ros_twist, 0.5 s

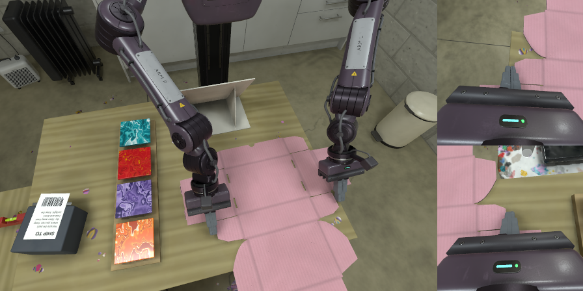R 775 -187 19, 64 -1 -77, 1 -100 1, 0. L 769 196 19, 64 2 -77, 1 -100 -1, 0. Base. Camera 889 -203 668, -49 12 -86, 22 97 1

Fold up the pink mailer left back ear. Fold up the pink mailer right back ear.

right_twist: {linear: {x: 0.002, y: 0.002, z: -0.001}, angular: {x: 0.00, y: 0.00, z: 0.00}}
right_gripper: {position: 0.000}
left_twist: {linear: {x: 0.002, y: 0.004, z: -0.002}, angular: {x: 0.00, y: 0.00, z: 0.00}}
left_gripper: {position: 0.005}
cmd_vel: {linear: {x: 0.000, y: 0.000}, angular: {z: 0.000}}
